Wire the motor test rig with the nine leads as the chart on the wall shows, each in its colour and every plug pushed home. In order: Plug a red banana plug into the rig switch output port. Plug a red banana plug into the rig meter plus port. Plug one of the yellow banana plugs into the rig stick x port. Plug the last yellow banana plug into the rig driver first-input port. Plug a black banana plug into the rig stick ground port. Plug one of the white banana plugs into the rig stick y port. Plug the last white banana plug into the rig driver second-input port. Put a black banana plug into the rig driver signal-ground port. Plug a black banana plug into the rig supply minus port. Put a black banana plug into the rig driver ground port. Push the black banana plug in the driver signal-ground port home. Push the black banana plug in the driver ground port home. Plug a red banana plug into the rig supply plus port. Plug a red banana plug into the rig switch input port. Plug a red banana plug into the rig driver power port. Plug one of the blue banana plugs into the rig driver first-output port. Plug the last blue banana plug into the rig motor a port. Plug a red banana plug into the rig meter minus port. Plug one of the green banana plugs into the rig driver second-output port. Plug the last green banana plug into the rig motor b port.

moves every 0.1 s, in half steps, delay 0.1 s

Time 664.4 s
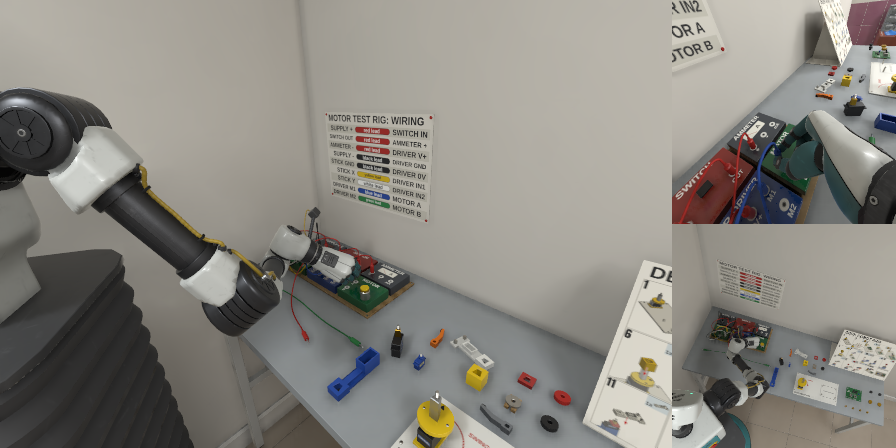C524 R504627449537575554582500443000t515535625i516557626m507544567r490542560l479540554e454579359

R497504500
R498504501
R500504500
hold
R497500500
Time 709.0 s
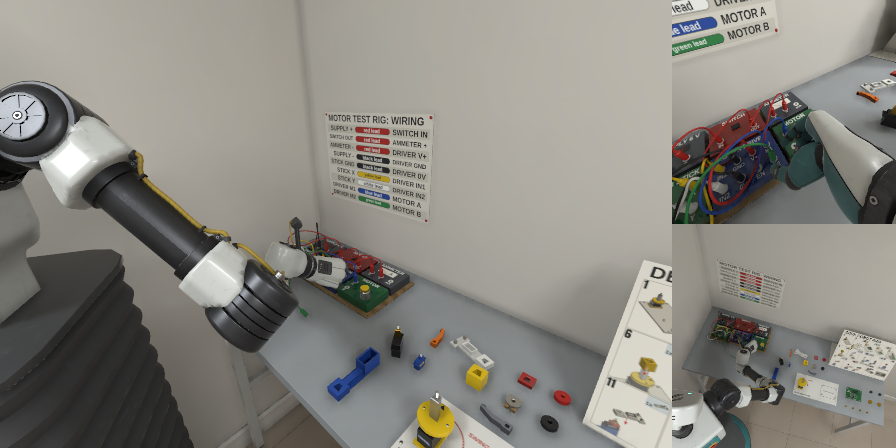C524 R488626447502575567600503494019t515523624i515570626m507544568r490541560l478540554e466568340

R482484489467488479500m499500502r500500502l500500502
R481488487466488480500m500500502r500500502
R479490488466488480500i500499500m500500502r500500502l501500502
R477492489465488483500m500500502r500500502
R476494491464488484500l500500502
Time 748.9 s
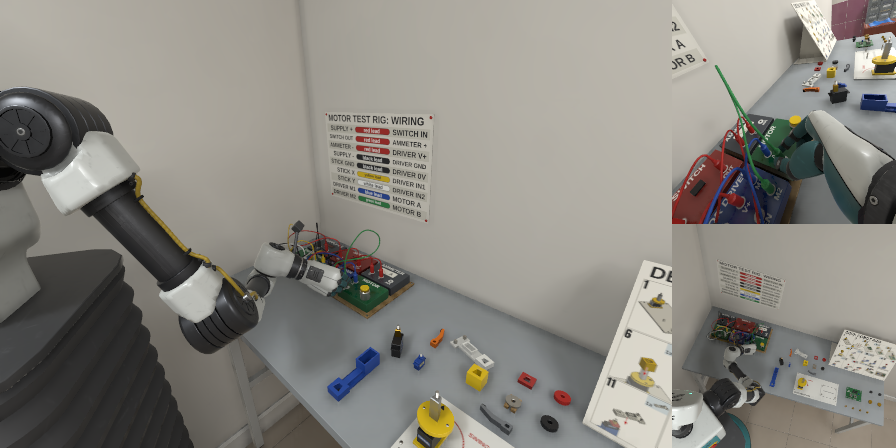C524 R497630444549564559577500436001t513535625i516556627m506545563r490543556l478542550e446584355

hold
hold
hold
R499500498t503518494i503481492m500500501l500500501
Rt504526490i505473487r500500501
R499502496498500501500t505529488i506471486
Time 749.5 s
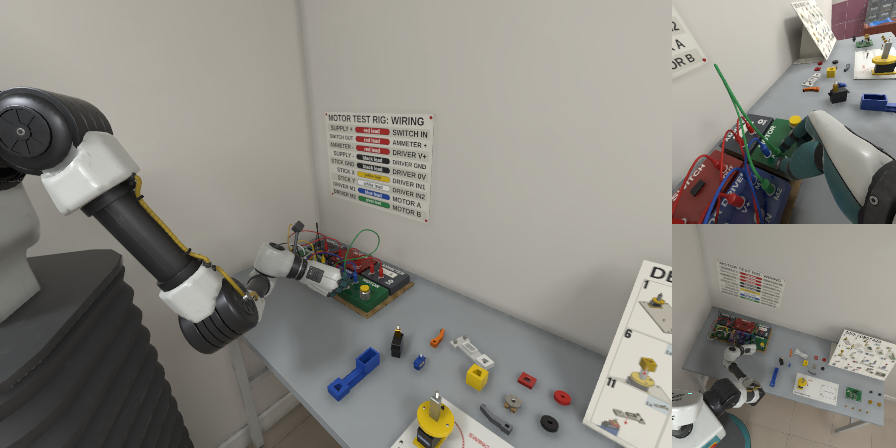C524 R497630444549564559577500436000t514535625i516555626m506545563r490543556l478542551e446584355

R499502498495500504500r499500500
R499504498m500500499
R499506498
R499508498
R498510497
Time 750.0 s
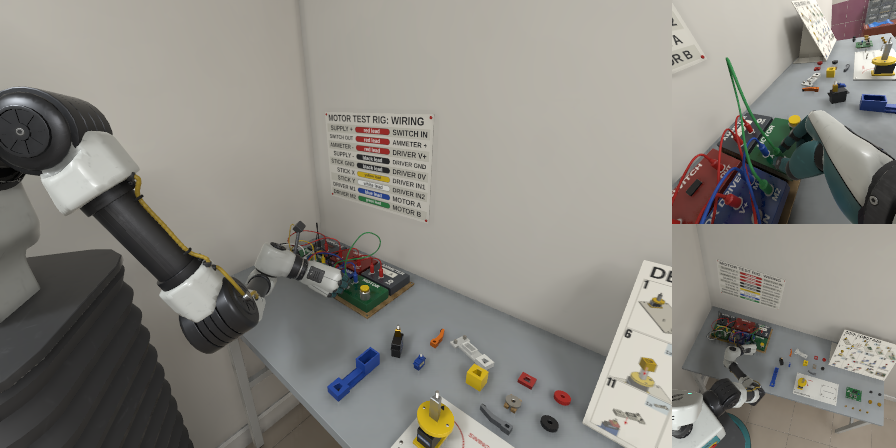C524 R497631443548566558577500436000t515535625i516555626m506545563r489543557l478542551e446584355

R497512500
R497510500
hold
hold
hold
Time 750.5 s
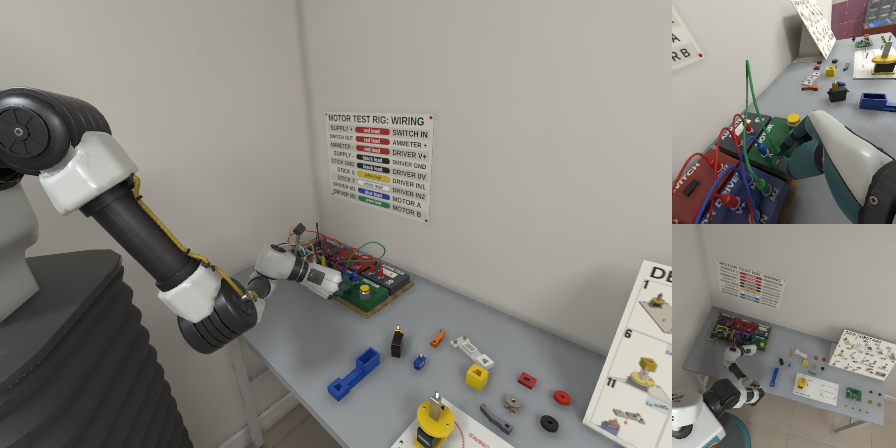C524 R497632443548566558577500436000t516535625i516555626m506545563r489543557l478542551e445584356

Rt501529488r500501499
hold
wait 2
R496508501
R496512501t501533485i506468483
R496514501
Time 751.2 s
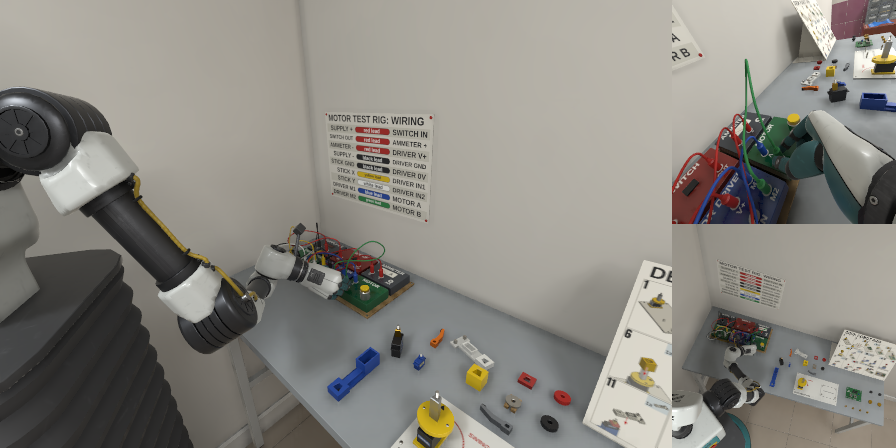C524 R497632443548566558577499436000t516535625i516555626m506545563r489543556l478542551e445584356

R497514500t501534484i506467482l501500499
R498516501t501533485i506467482
R498516501
hold
hold
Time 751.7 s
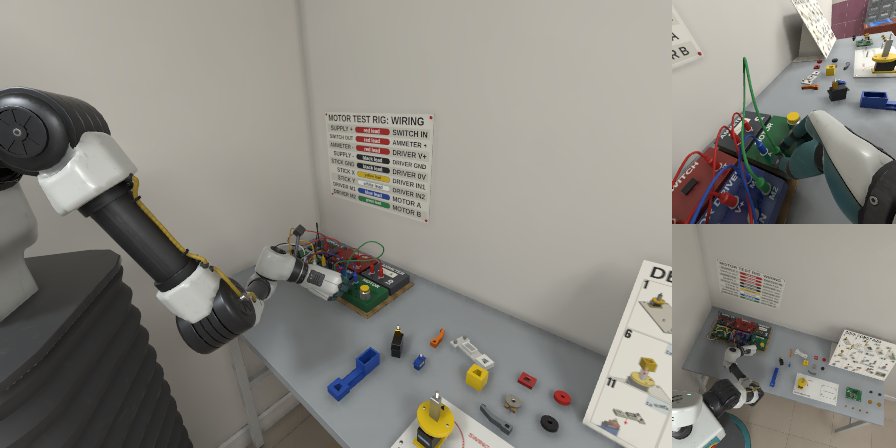C524 R497633443548566558577500436000t516535625i517555626m506545563r489543556l478542551e445584356

hold
hold
hold
R498502501t500517494i503482493
R498496501t500499500i500499500
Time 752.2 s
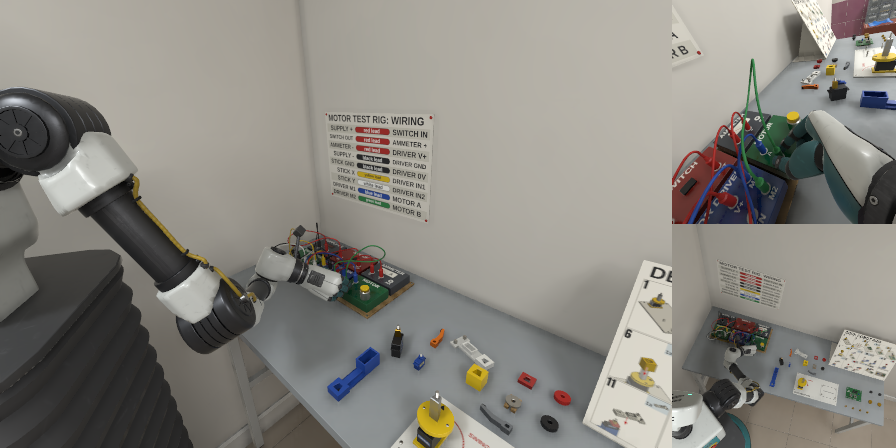C524 R497633443548566558577500436000t516536625i516555626m506545563r489543556l478542550e445584356

R498494501t500498500i499502500
R497492500t499496500i498504500
R490478493495498496500t500491499i499510498m500500502r500499502l500499501
R483464483487494492500t500487499i499516498m500497504r500498506l501498505
R479460481477488492500t499493499i499511499m500500505r500499504l500499504
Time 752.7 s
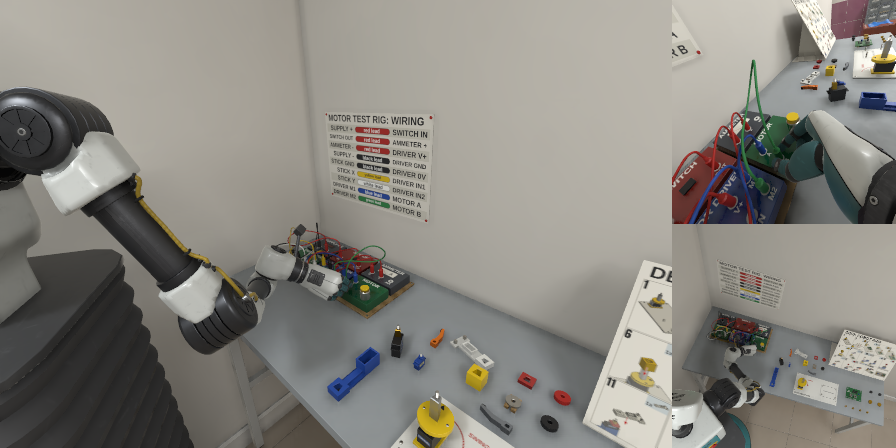C524 R497632443548567557577499436007t516530625i516560626m506545563r490543556l478542551e445584355

R484468485469484495500t499498500i499504500m500499507r501497504l501498504
R487476489464482499500m500500506r500498504l500499504
R490482493463482500500m500500505r500499505l501499504
R491486494463482500500m500500502
R491488494464482502500m500500502
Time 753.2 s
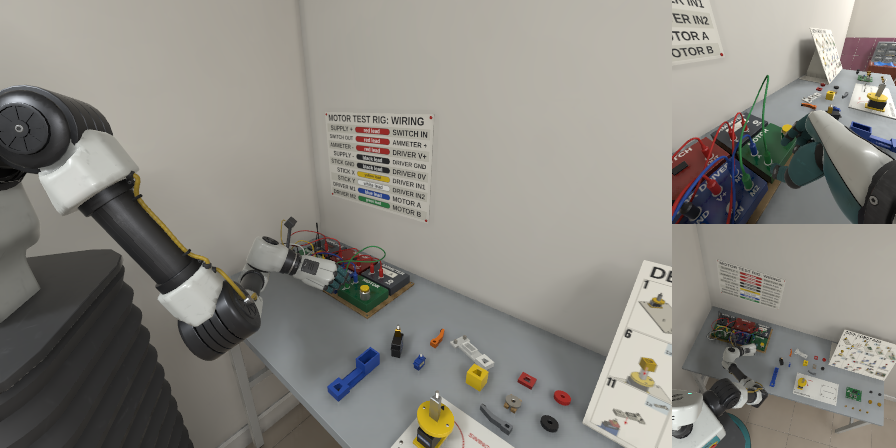C524 R493626438543578545584482449018t515524624i515570625m507543572r490540564l478539558e448582351

R489490495464482502500l500500501
R489490495464482502500
R489492495464480502500
R489492495464480504500
R488494494464480504500
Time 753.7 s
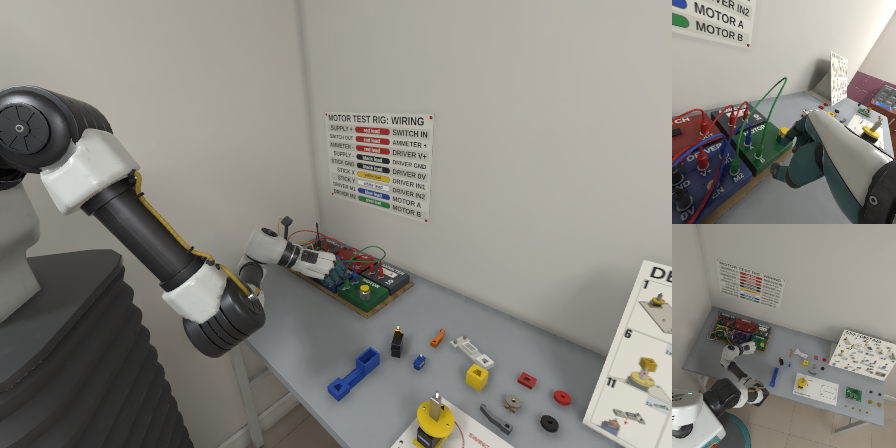C524 R491624436537590525591471471018t515524625i515570625m507543574r490540566l479539560e450581351

R489494495465480503500
R489496495465480503500
R489494495464480504500
R486496495465480506500
R488496497466480505500
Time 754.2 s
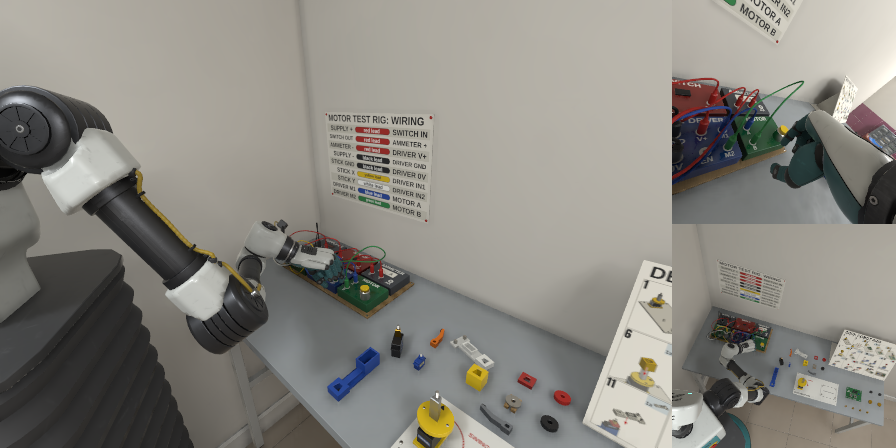C524 R488624434531595503595469496018t515524625i515570625m507543574r490540566l479539560e451581353

R488498494465480506500
R488500494465480506500
R489500495466478508500
R488500497466478508500
R486500495466480508500
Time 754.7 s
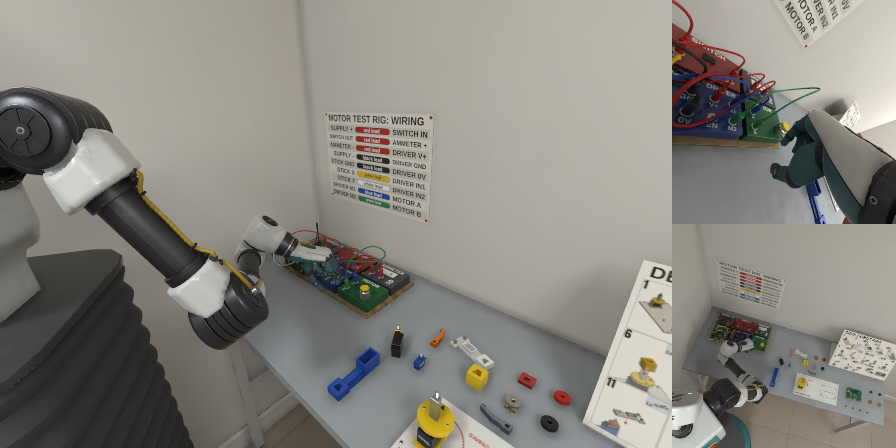C524 R485624431527594478595479524018t515524625i515570625m507543574r490540566l479539560e450581356

R484502492466480508500
R482504489466478508500
R477506485467480509500
R471508477472484509500
R467508472480490507500
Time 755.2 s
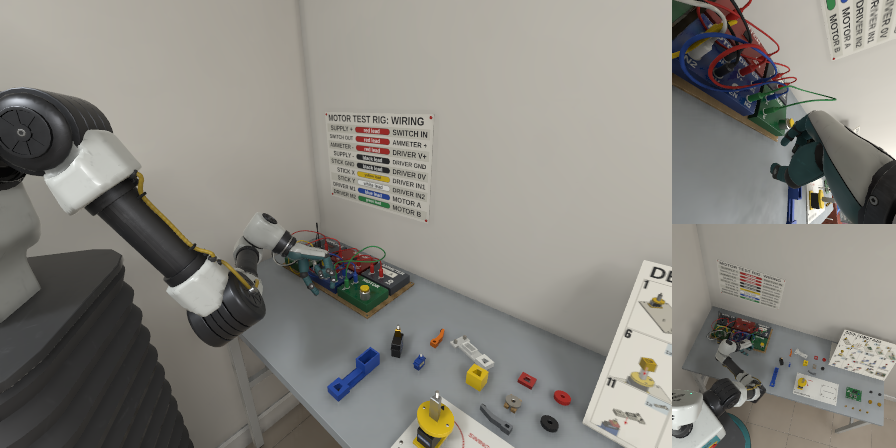C524 R481625428526586456590495544018t515524625i515570625m507543574r490540566l479539560e447583357

R476506478
R487502489
R497498500500500500500
hold
hold
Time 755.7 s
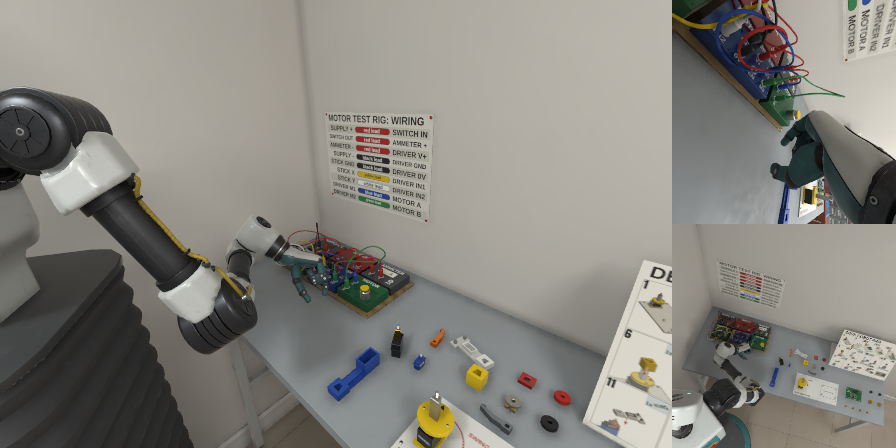C524 R478627424526584452588500547018t515524625i515570625m507543574r490540566l479539560e445584355

hold
hold
hold
hold
hold
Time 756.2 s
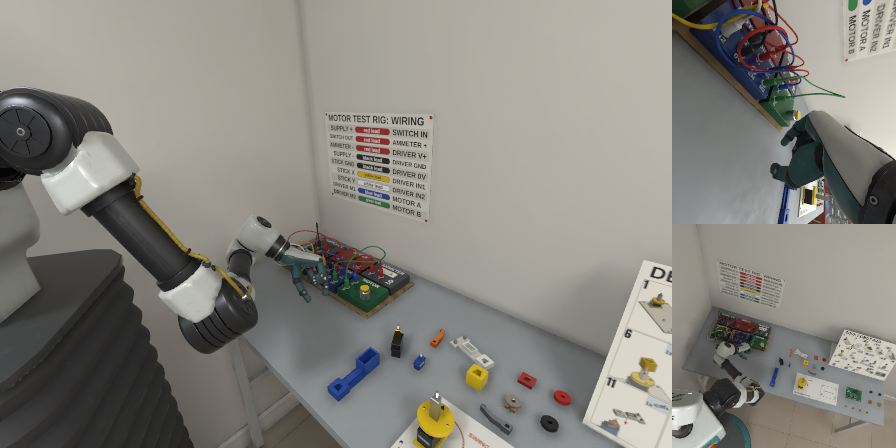C524 R478627424526584452588500547018t515524625i515570625m507543574r490540566l479539560e445584356

hold
hold
hold
hold
hold
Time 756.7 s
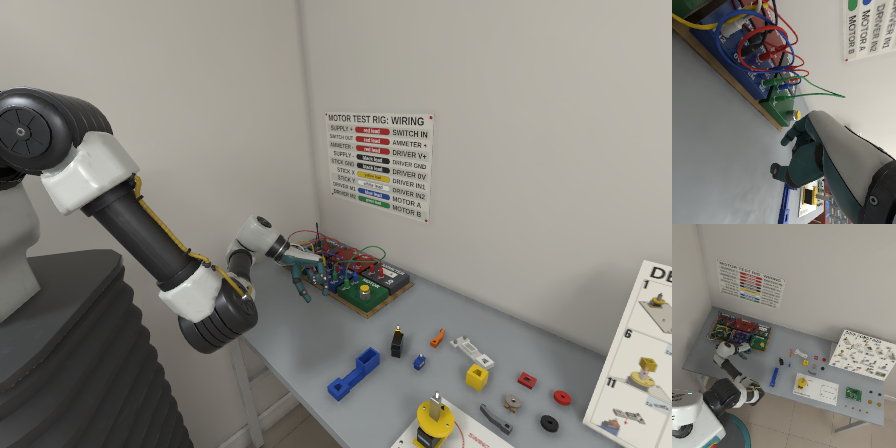C524 R478627424526584452588500547018t515524625i515570625m507543574r490540566l479539560e445584356

done
